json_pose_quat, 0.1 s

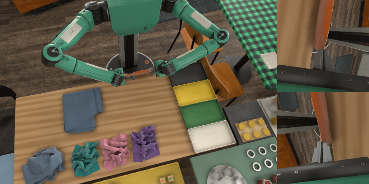R 383 -146 122, -53 26 -81, 84 0 -55, 3. L 381 74 123, -54 -26 -80, -83 1 56, 3. Base. Camera 1034 -239 1293, -39 13 -91, 25 97 3
{"right": {"position": [0.383, -0.146, 0.122], "rotation": [0.291, -0.698, -0.645, 0.111], "gripper": 0.003}, "left": {"position": [0.381, 0.074, 0.123], "rotation": [0.293, 0.695, -0.646, -0.117], "gripper": 0.003}, "base": [0.000, 0.000, 0.000]}

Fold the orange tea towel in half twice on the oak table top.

{"right": {"position": [0.409, -0.147, 0.111]}, "left": {"position": [0.408, 0.073, 0.112], "rotation": [0.293, 0.695, -0.646, -0.118]}}
